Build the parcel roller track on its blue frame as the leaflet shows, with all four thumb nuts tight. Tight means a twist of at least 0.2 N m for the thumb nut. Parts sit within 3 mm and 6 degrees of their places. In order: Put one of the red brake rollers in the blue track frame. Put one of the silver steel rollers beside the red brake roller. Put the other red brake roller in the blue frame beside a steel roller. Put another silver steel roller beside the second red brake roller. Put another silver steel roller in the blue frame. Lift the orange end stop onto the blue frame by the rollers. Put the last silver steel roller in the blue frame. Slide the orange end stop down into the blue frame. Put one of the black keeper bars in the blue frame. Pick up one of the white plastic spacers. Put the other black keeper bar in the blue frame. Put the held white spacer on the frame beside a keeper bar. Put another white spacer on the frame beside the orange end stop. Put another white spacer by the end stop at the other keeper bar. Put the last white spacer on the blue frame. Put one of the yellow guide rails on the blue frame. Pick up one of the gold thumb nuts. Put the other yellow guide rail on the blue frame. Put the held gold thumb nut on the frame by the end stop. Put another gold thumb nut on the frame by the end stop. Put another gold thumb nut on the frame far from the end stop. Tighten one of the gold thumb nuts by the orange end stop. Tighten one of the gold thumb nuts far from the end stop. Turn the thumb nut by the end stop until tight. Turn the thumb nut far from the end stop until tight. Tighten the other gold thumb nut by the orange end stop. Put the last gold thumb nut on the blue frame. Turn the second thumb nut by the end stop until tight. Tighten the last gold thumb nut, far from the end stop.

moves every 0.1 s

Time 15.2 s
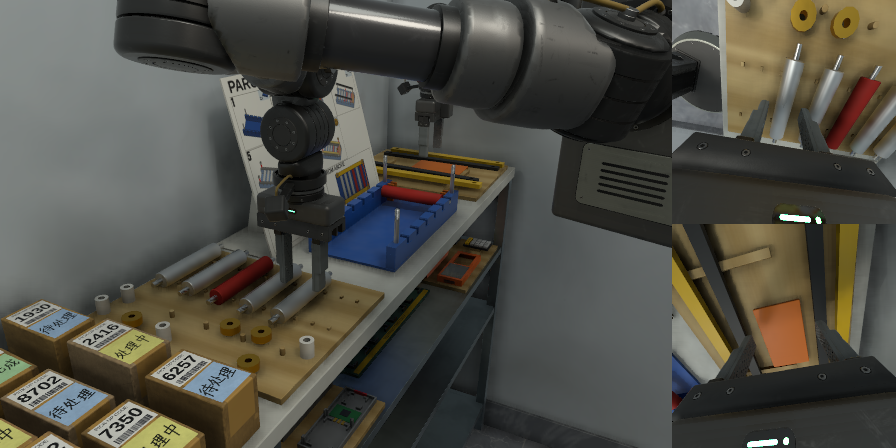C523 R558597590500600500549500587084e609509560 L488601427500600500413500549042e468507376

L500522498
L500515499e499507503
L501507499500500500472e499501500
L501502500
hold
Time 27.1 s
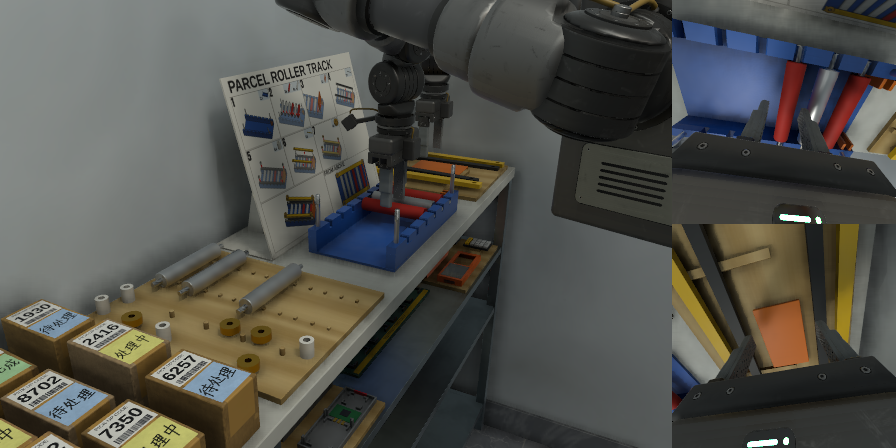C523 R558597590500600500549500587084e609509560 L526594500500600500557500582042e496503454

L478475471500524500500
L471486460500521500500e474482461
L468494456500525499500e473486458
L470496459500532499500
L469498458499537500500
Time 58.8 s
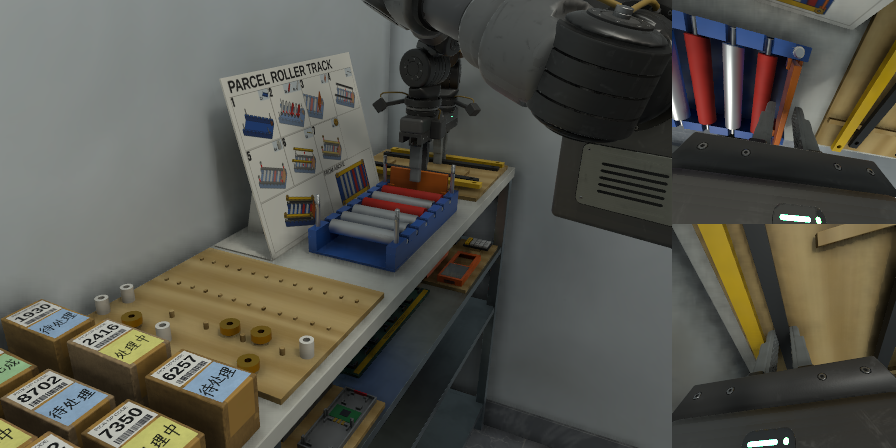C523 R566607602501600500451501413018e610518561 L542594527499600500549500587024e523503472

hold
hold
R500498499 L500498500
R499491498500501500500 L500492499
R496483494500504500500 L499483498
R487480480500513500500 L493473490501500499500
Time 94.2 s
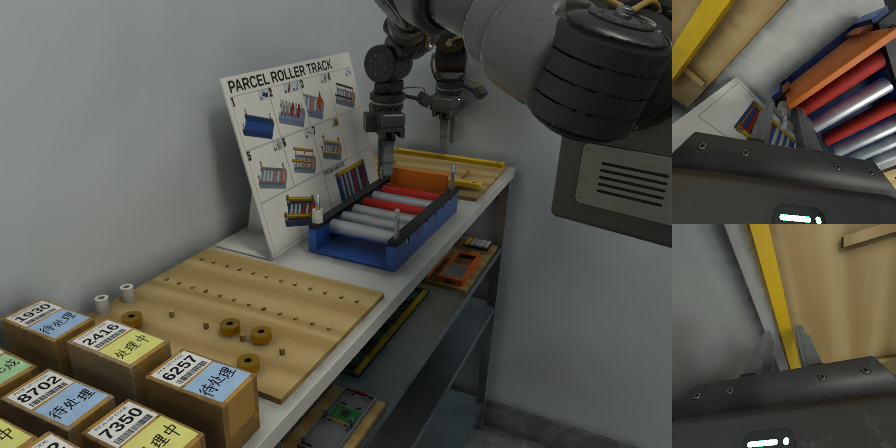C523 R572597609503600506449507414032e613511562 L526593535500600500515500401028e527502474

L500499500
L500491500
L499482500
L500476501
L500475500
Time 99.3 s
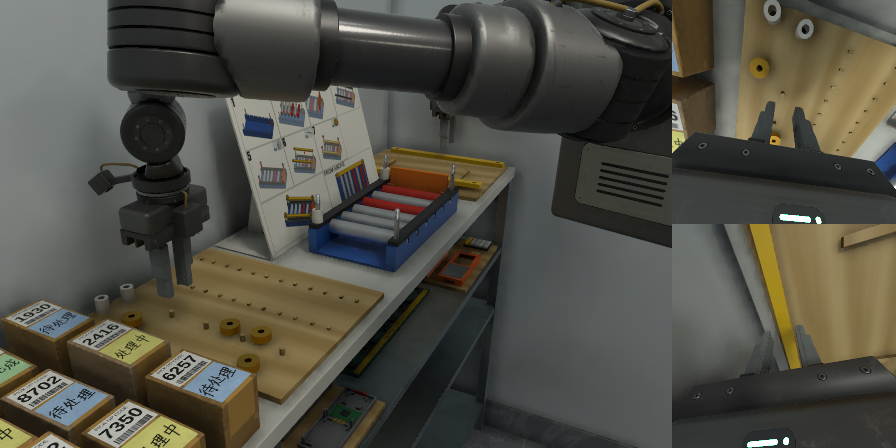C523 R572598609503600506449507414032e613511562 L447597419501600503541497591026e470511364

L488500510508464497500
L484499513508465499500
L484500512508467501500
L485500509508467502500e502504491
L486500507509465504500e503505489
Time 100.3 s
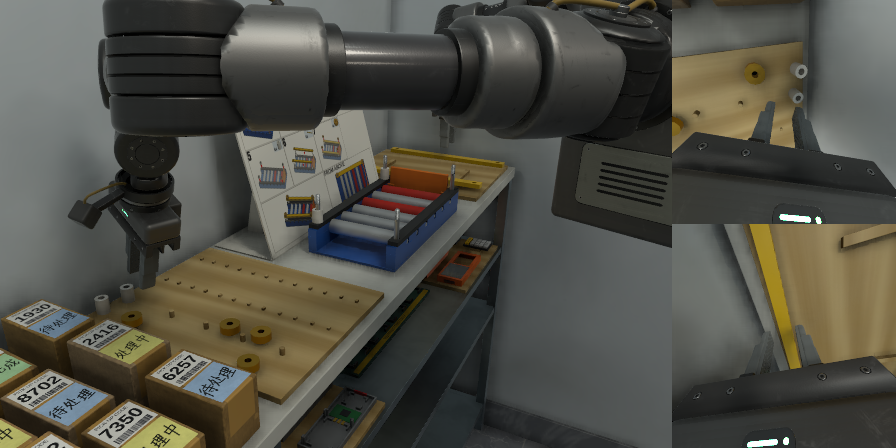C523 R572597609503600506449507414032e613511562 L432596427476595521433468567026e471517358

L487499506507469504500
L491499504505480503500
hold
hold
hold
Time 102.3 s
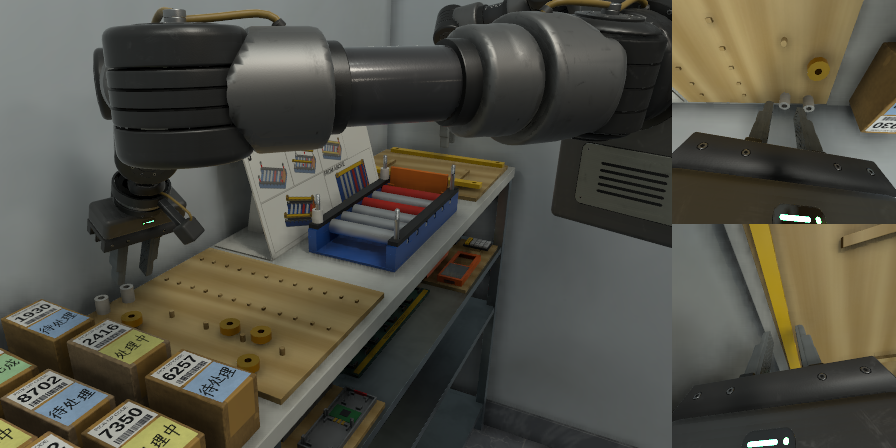C523 R572597609503600506449507414032e613511562 L429596428471592527432499427030e472521354

hold
hold
hold
L497508502500500501500
L495516504
L493520505500501501500
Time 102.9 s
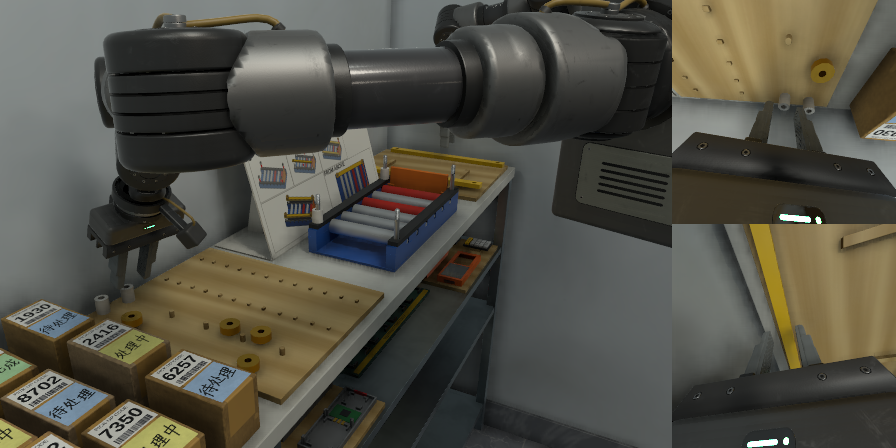C523 R572597609503600506449507414032e613511562 L428599429469591527434500425030e472522355

L493518505
L496513504
L498507502500500500479
hold
L500500500
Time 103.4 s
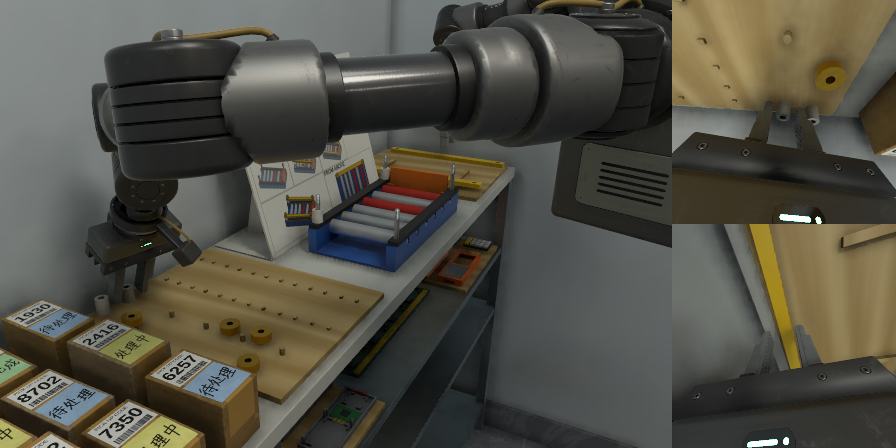C523 R572597609503600506449507414032e613511562 L426604430469591527433500426029e471524357

hold
hold
hold
L500498500
L500491500
L502482502500503500500
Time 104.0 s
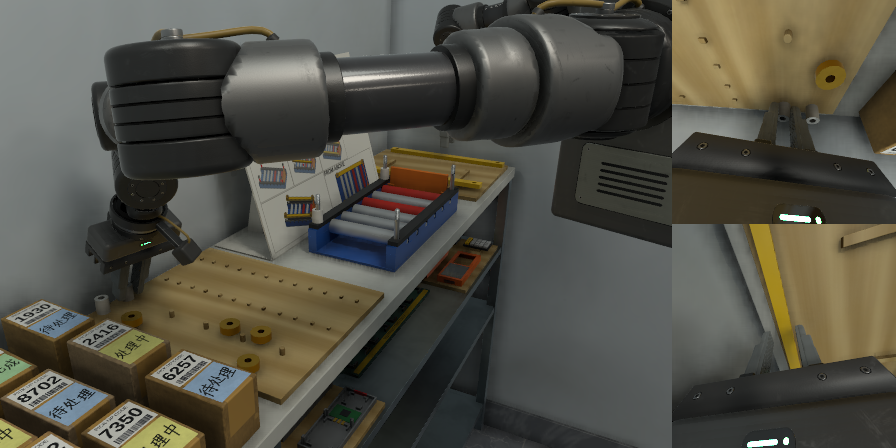C523 R572598609503600506449507414032e613511562 L426603430469591527433500426016e471524357

L514479507500509500500e502490497
L529481514500516500500e502490496
L541485521500526500500e501492498
L548488527500534500500
L554490530500539499500
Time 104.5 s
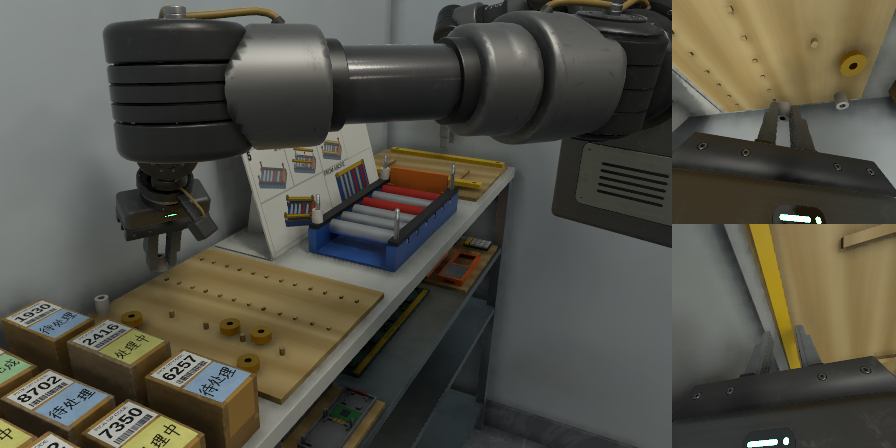C523 R572597609503600506449507414032e613511562 L440595438479591535413499450016e472520356

L561491532500541499500
L564490532500541499500
L564489531500540499500e493492520
L564489531500538499500e493489529
L564489530500537500500
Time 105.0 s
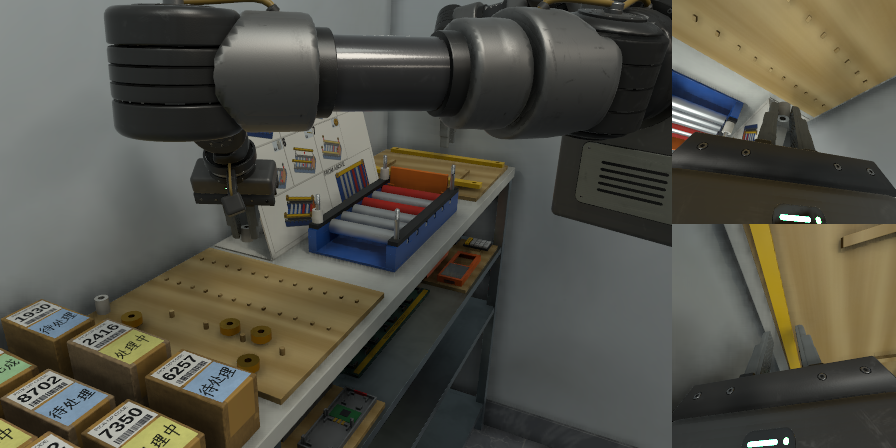C523 R572597609503600506449507414032e613511562 L469590453505591541401500514016e469517364

L565489529500536500500
L567486528500537499500
L566486529500538499500
L562487532500539499500
L560488537500540499500e503483570
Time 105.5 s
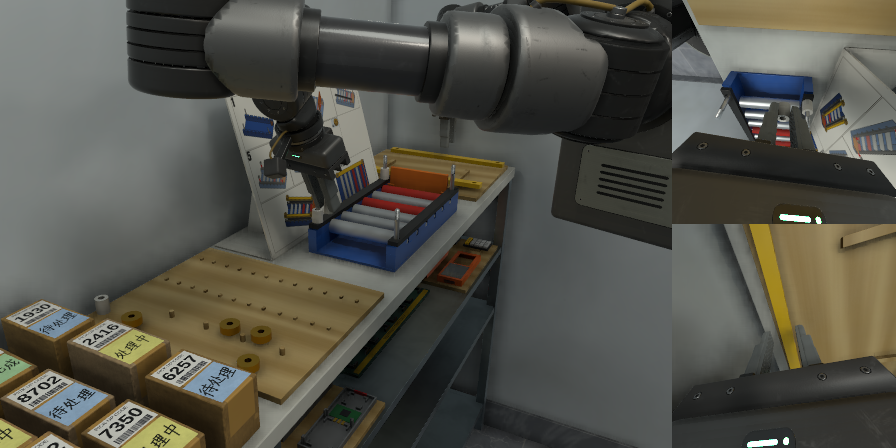C523 R572597608503600506449507414032e613511562 L500584467528591530428500570016e467513387

L556488541500538500500
L553487545500535500500
L550487546500532500500
L547488545500528500500
L545490543500525500500
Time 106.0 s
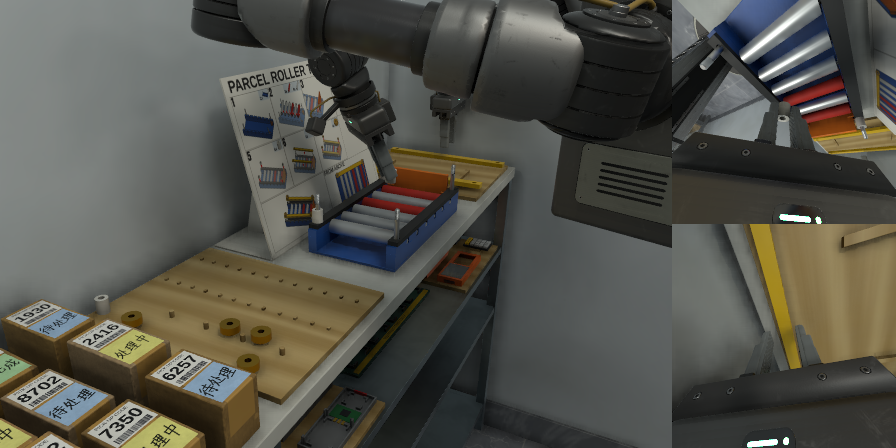C523 R572598609503600506449507414032e613511562 L526578488540591509478500598016e475505424

L544493540501529500500e541484566
L542497536501535500500e549482565
L541499536500539500500e561481567
L542499537500539500500e573482566
L541500538500537500500e584484561
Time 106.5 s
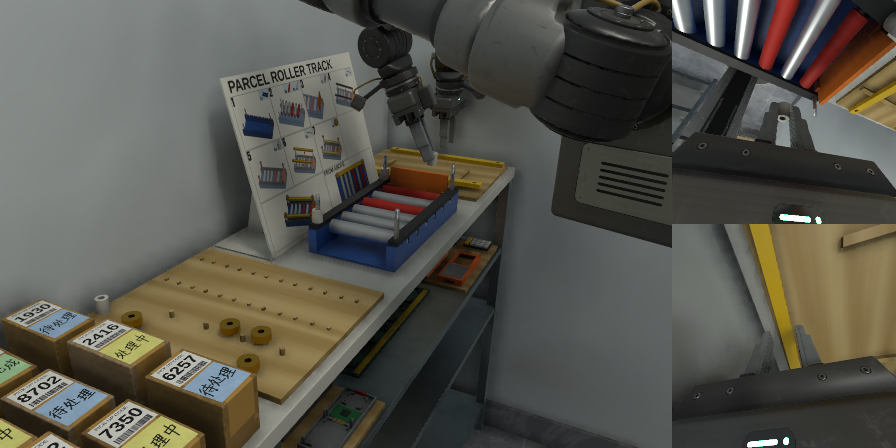C523 R572597609503600506449507414032e613511562 L546576506539591485534501594016e501497457

L540502537501535500500
L529505527501525500500
L517508516501515501500
L505507506
hold
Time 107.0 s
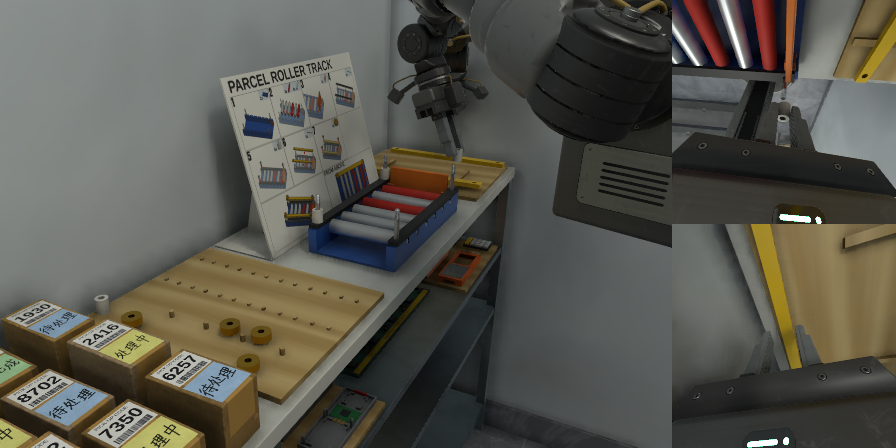C523 R572598609503600506449507414032e613511562 L559579518530591472566501575016e531495473

hold
hold
hold
L499503499
L497506499500500499500
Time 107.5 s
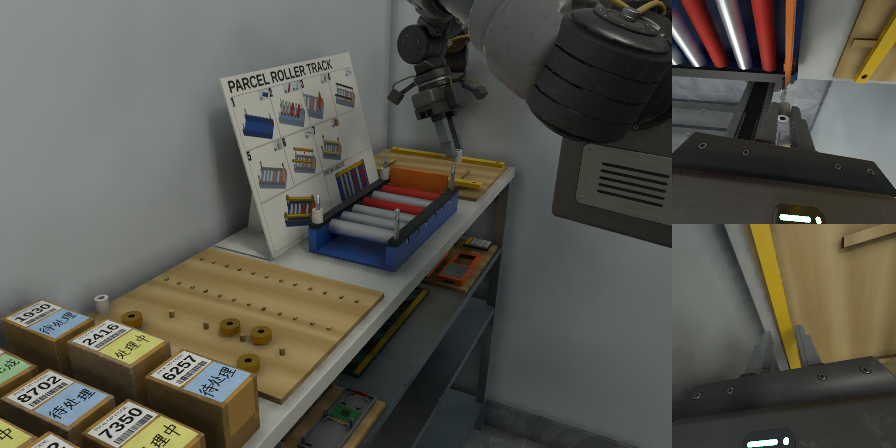C523 R572598609503600506449507414032e613511562 L558579518530591473566500575016e530496473

L498507498
L499505499
L499503499
L498503500
L498503499
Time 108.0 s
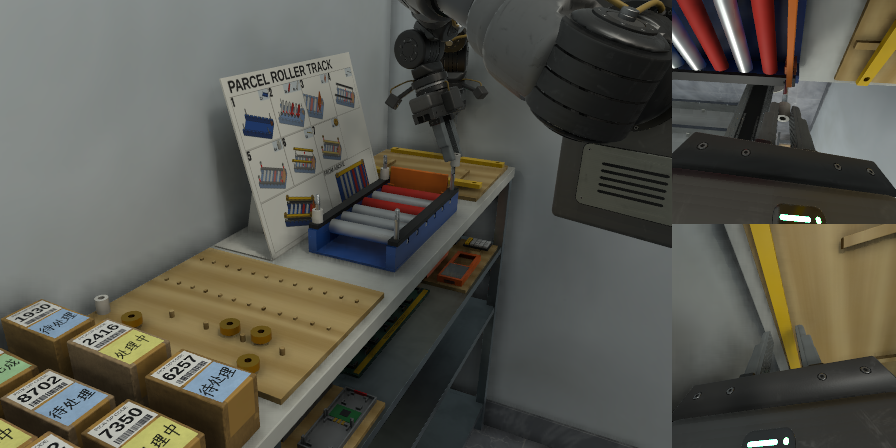C523 R572597609503600506449507414032e613511562 L558581518531591473566500575016e529497473

L497504498
L498507498
L500509499
hold
hold
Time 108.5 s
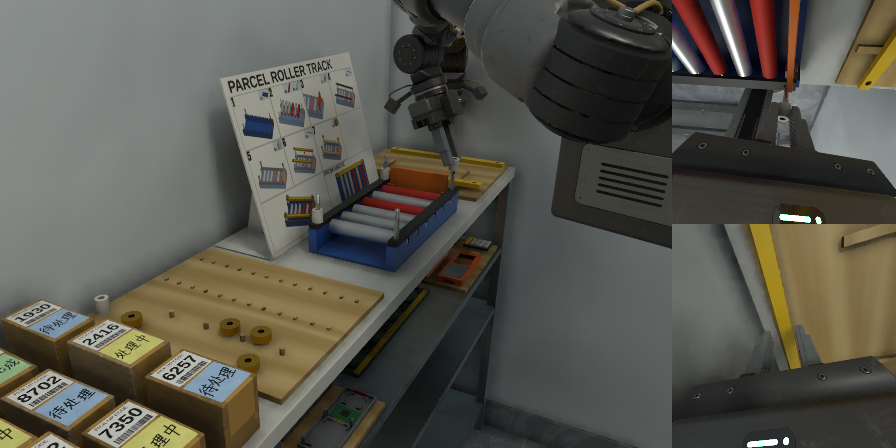C523 R572598609503600506449507414032e613511562 L557583518531591473566500575016e528498473

hold
hold
L501502500498500502500
L502503502496500504500
L502505502496500504500
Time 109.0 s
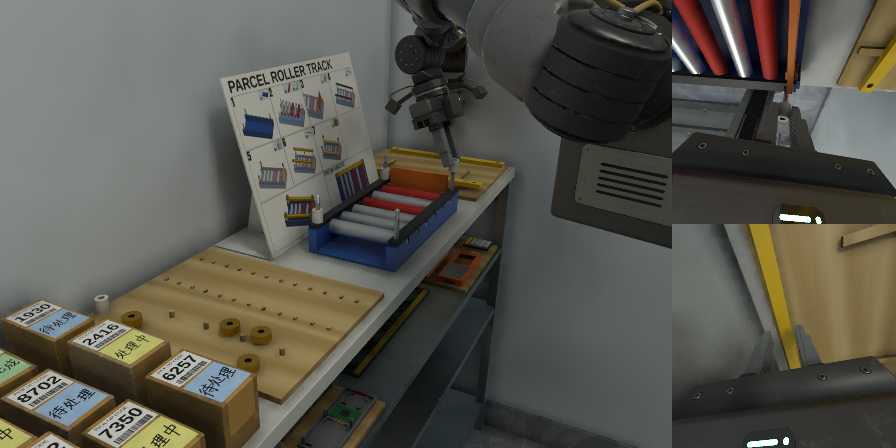C523 R572597609503600506449507414032e613511562 L557584518529591471566503575016e532499475

L501506501
L501507500502501499500
L501506499505501496500
L501507499505500496500
L501508499
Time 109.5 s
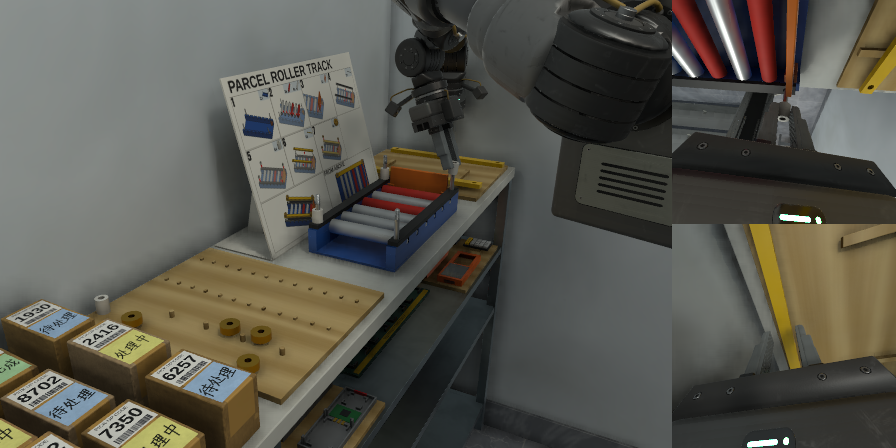C523 R572597608503600506449507414032e613511562 L557585518530591473566500575016e529500474

hold
hold
hold
hold
hold
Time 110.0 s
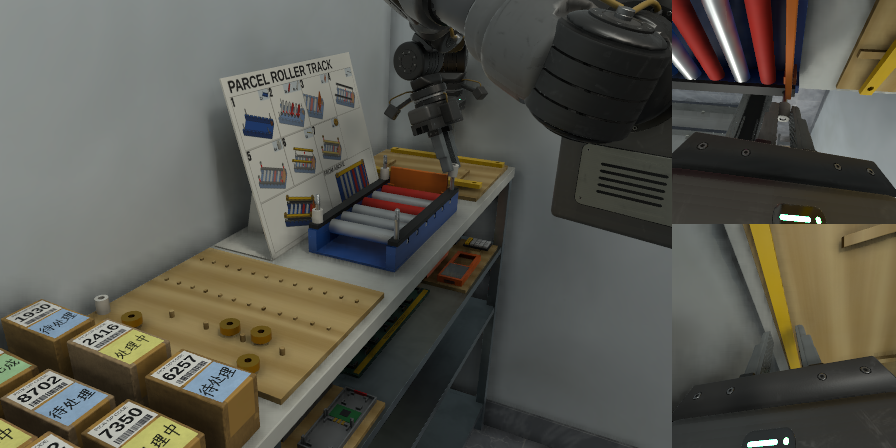C523 R572598609503600506449507414032e613511562 L557586518531591473566500575016e529501474

L502498499
L502493499
L502494498
L501497498
L500502497
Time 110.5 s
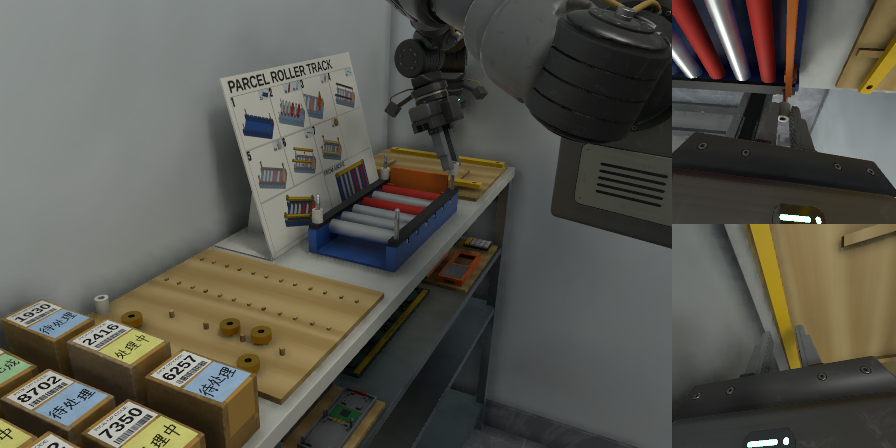C523 R572598609503600506449507414032e613511562 L557585518530592474566500575016e528500474

hold
L501503499
L502503501
L503503499
L504503497
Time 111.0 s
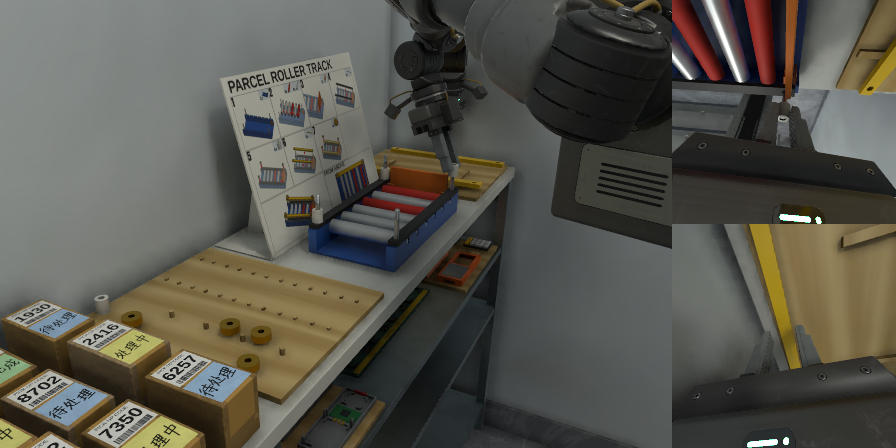C523 R572597609503600506449507414032e613511562 L557586518530591473566500575016e529500474

L503504498
L503506498
L503506498
hold
hold
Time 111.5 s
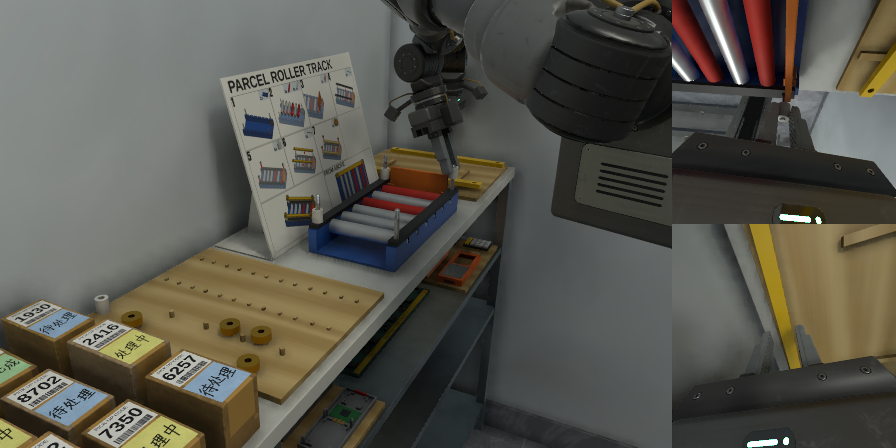C523 R572598609503600506449507414032e613511562 L557587518530592473566500575016e528501474

hold
hold
L503509498
L502515498
L502519499
L502517499
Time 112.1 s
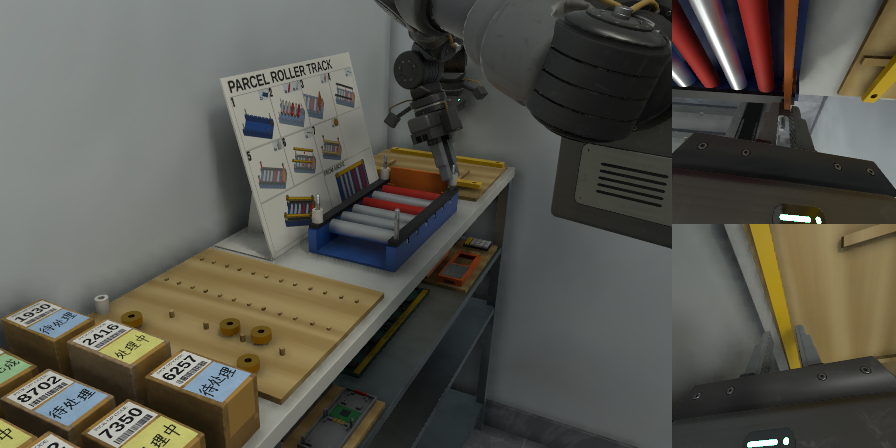C523 R572598609503600506449507414032e613511562 L557591518530591473566500575016e528504475

L502513499
L502506499500500500515
L501505499500500500512
L501504499
hold
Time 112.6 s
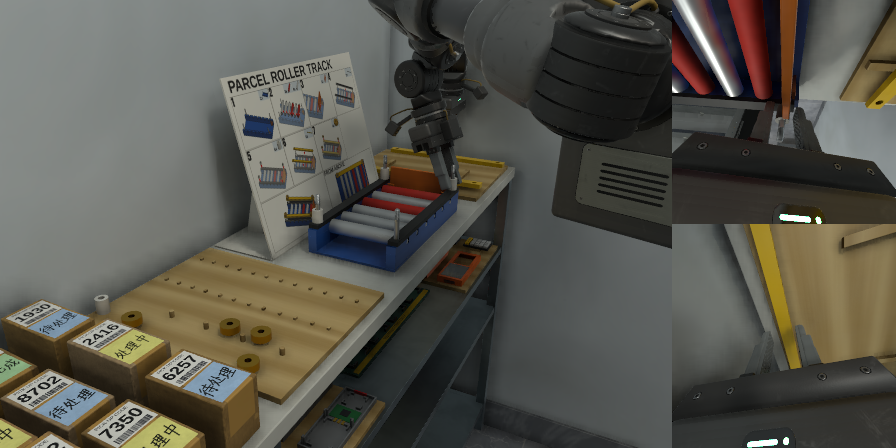C523 R572598609503600506449507414032e613511562 L558595518531591473566500575028e528506475

L500498499
L500489499
L500480500
L500474500
L500474500
